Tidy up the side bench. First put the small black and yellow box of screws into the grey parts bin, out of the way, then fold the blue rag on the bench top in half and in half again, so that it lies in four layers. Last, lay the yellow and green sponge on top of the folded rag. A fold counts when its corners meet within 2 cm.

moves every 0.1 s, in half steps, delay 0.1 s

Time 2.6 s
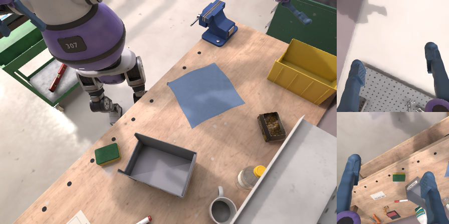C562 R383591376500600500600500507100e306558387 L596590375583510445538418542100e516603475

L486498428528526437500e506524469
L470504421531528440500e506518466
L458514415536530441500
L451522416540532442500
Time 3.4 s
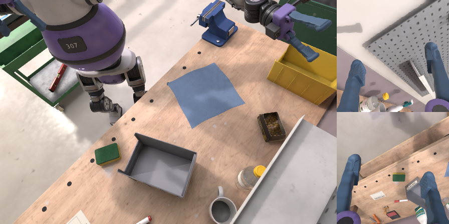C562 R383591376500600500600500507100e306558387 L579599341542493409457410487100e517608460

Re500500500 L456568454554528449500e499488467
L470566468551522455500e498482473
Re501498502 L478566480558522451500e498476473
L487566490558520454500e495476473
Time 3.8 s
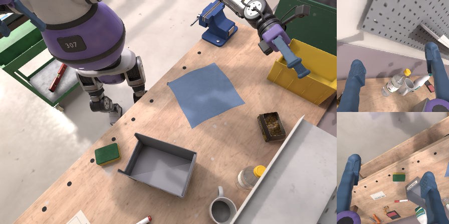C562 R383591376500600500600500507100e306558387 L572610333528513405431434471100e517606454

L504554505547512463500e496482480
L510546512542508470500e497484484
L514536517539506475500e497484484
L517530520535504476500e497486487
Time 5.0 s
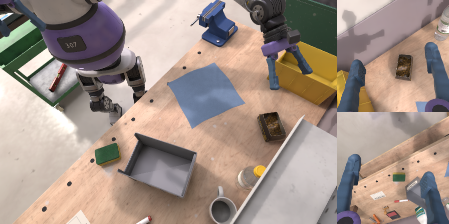C562 R383591376500600500600500507100e306558387 L579627341534558426409500458100e516599447

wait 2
L500502500
R500508500e501512502 L500508500e500506503
R500520500e501524502 L500520500e500518503
R500532500e500534500 L500530500e501532502
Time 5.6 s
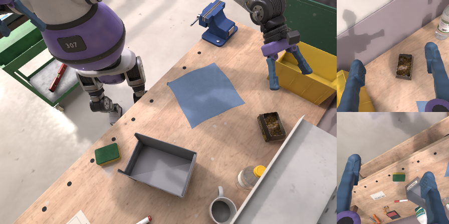C562 R382592376500600500600500507100e306561387 L579629341535558426410500457100e515601448

R500542500e499540498 L500542500e501540502
R500552500e497546497 L500552500e501544502
R500550500e499544498 L500550500e501544502
R500544500e500542500 L500544500e501542502
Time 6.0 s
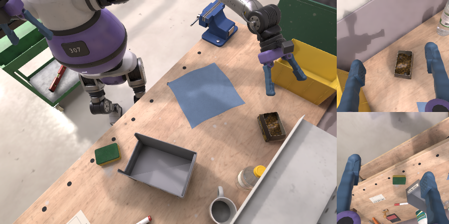C562 R383602376500600500600500507100e306570387 L579639341535558426410500457100e516610448

R500540500e500542500 L500538500e500540500
R500538500e500540500 L500538500e500540500
R500538500e500540500 L500540500e500540500
R500540500e500540500 L500540500e500540500
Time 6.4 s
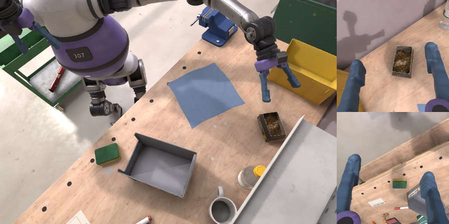C562 R382611376500600500600500507100e306579387 L579648341534558426409500457100e516619448

R500542500e500540500 L500540500e500540500
R500538500e500540500 L500538500e500540500
R500538500e500540500 L500538500e500540500
R500540500e500540500 L500540500e500540500
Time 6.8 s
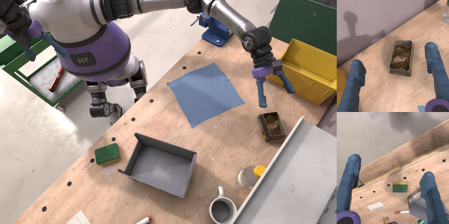C562 R383620376500600500600500507100e306588386 L579657341534558426409500458100e516628448

R500538500e501538502 L500538500e500538500
R500530500e503536503 L500530500e500538500
R500518500e503526503 L500518500e500528500
hold
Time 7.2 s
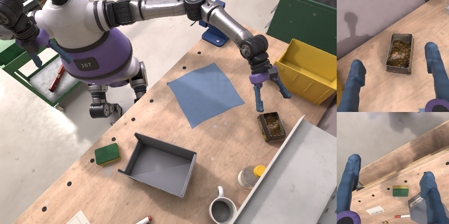C562 R382628376500600500600500507100e306596387 L579664341534558426409500458100e516636448

hold
hold
hold
hold
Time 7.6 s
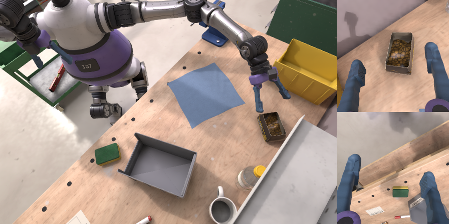C562 R383628376500600500600500507100e306596387 L579665341534558426409500457100e516636448

L502502499
L503504495
L505508491
L505512488
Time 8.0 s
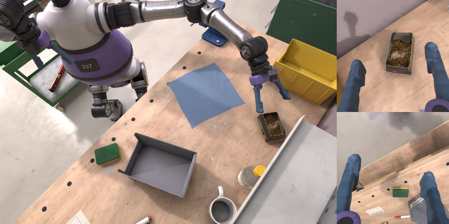C562 R383628376500600500600500507100e306596387 L580665341534558426410500457100e515636446

L506516485
L507518481499498498500
L510520481
L511524483500500500500
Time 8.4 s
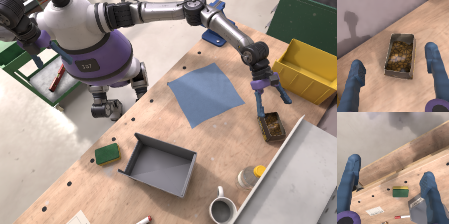C562 R383628376500600500600500507100e306596387 L581669337535558426410500457100e514636440

L510526481
L510528481
L507526484
L506526485
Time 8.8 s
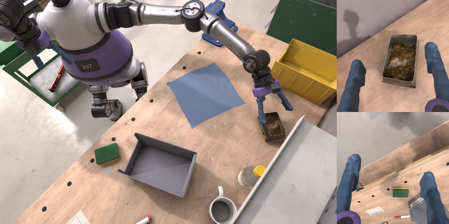C562 R383628376500600500600500507100e306596387 L583675333535558426410500457100e512639432

L506524485
L506524485
L505524488
L505524493
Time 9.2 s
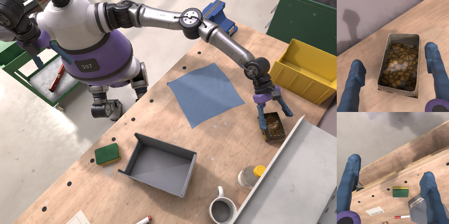C562 R383628376500600500600500507100e306596387 L584680330535558426410500457100e509643426

L503520495
L503516497
L502512499
L500506497
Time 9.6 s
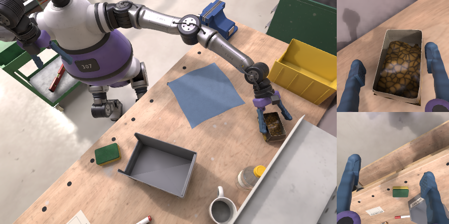C562 R382628376500600500600500507100e306596387 L585684329535558426410500457100e508645423

hold
L502502499
hold
hold
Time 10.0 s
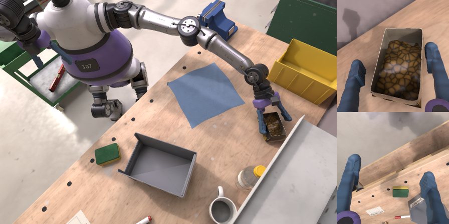C562 R382628376500600500600500507100e306596387 L585685328535558426410500457100e508646422

L500500500500500500493
hold
hold
hold
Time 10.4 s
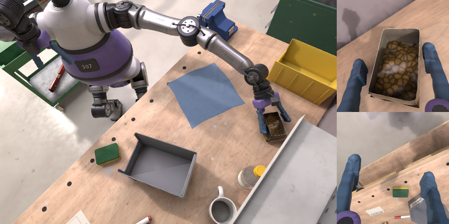C562 R382628376500600500600500507100e306596387 L585685328535558426410500457093e508646422

L501500502500500500492
hold
L501502502500500500490
L503502500500500500490
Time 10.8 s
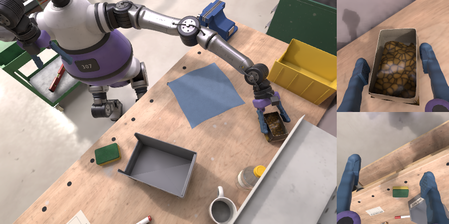C562 R382628376500600500600500507100e306596387 L585684328535558426409500457081e508645423

L502504499
hold
hold
L500506497502498499492
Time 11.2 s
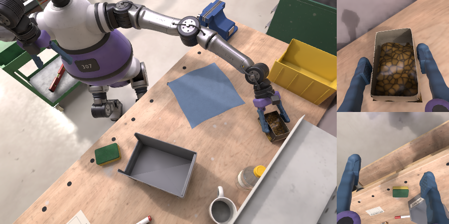C562 R382628376500600500600500507100e306596387 L585684329534557426409499458077e508646423

hold
hold
hold
L502508499503500497490
hold
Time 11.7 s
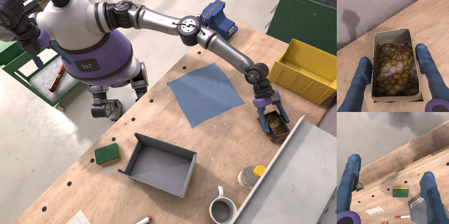C562 R382628376500600500600500507100e306596387 L585684328534557425410498457073e508646423

hold
L502508499
hold
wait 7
L500504500
